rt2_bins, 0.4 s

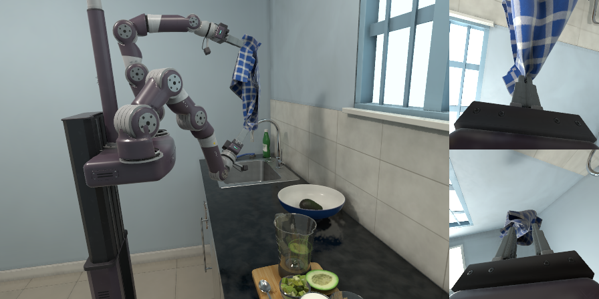R 451 164 1284, 60 54 59, -20 81 -55, 34. L 468 242 1676, 92 12 -38, -12 99 2, 4. Camera 213 -1038 1513, 12 96 -24, 99 -14 -6

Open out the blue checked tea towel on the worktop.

0 138 139 141 128 128 128 174 128 128 128 128 128 128 241
